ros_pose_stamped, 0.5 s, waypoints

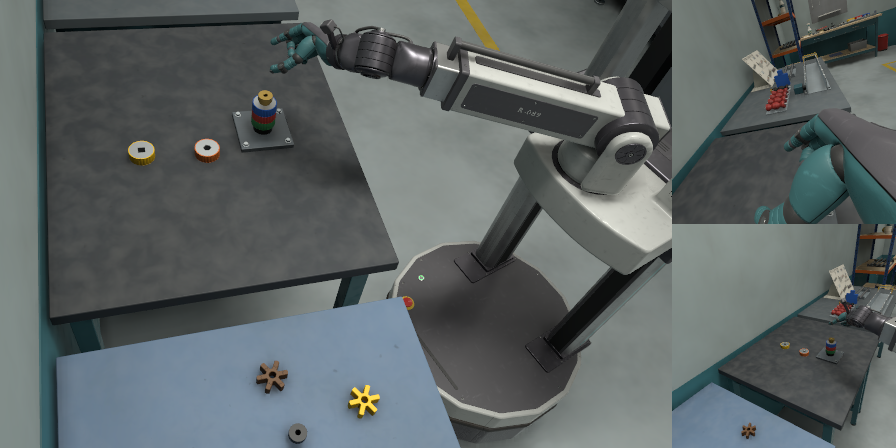R 549 -481 220, 71 -40 -57, -49 -87 0, 43, tips 14 5 122, 15 90 122, 6 36 87, -8 32 78, -18 32 70. Base. Camera 1112 387 1015, -43 -44 -78, -83 54 15
pose: {position: {x: 0.5491, y: -0.4808, z: 0.2204}, orientation: {x: 0.858, y: -0.224, z: 0.447, w: 0.118}}
gripper: {position: 0.0428}
thumb: {thumb_x: 0.0144, thumb_y: 0.0050, thumb_z: 0.1225}
index: {index_x: 0.0152, index_y: 0.0898, index_z: 0.1221}
middle: {middle_x: 0.0062, middle_y: 0.0358, middle_z: 0.0867}
ring: {ring_x: -0.0085, ring_y: 0.0316, ring_z: 0.0783}
little: {little_x: -0.0180, little_y: 0.0322, little_z: 0.0702}
base: {forward: 0.0000, left: 0.0000, turn_left: 0.000}

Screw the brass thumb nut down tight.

finished: true
